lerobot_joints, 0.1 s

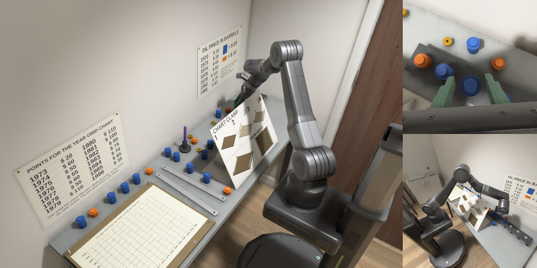R joints 39 56 60 33 58 -86, 604 -375 99, 43 25 -87, 50 -86 0, 50. Torso joints 455. Base. Camera -81 882 1011, 46 -63 -62, -80 -60 1
{"j1.pos": 38.9, "j2.pos": 55.9, "j3.pos": 59.5, "j4.pos": 33.3, "j5.pos": 57.6, "j6.pos": -85.5, "grip.pos": 45, "t1.pos": 455.2, "forward.pos": 0.0, "left.pos": 0.0, "turn_left.pos": 0.0}

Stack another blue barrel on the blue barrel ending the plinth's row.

{"j1.pos": 36.9, "j2.pos": 52.8, "j3.pos": 59.1, "j4.pos": 29.2, "j5.pos": 60.2, "j6.pos": -80.0, "grip.pos": 45, "t1.pos": 455.2, "forward.pos": 0.1, "left.pos": -0.1, "turn_left.pos": 0.0}
